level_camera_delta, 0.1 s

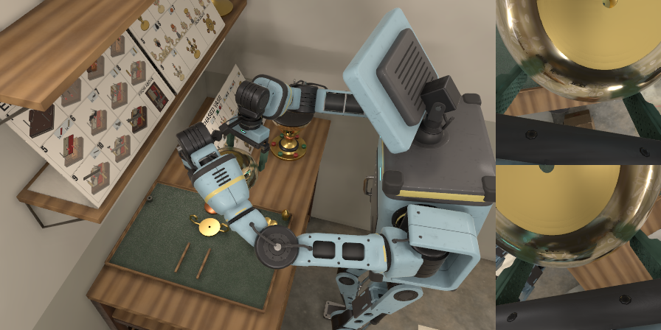R -16 872 826, -10 99 -12, -77 0 64, 110. L -111 871 711, 10 99 12, 77 0 -64, 110. Base. Camera 1274, -1 74 67, 100 1 0

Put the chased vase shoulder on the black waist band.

R497499496498501502499 L505499507502502499499 B501498488
